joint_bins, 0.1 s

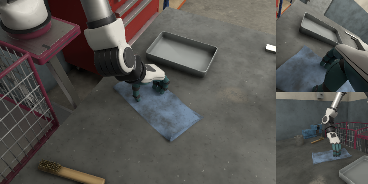R joints 104 40 -6 113 65 46 -141, 225 -616 17, 1 0 -100, 92 -38 1, 56, tips 15 11 124, 21 82 126, 4 82 125, -12 83 122. Camera -225 -827 578, 58 32 -75, 47 -88 0

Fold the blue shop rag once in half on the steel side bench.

127 124 127 128 125 130 132 255 129 121 126 128 135 126 128 138 126 128 135 128
